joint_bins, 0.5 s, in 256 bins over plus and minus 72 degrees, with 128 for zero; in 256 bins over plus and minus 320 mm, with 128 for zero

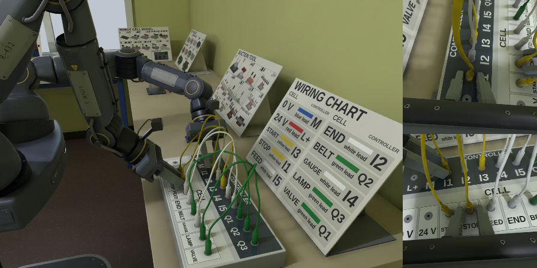R joints -11 44 -8 131 23 -43 -22, 484 -171 844, 72 -3 -70, -5 -100 -1, 22. L joints 10 86 61 63 -57 52 -47, 592 -123 846, 3 -64 -77, -100 -5 1, 22. Torso joints 505. Base. Camera 387 -801 1267, 22 88 -42, 97 -25 0

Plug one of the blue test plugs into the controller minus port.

127 126 129 136 128 122 130 50 136 126 130 134 127 130 126 52 128 128 128 128
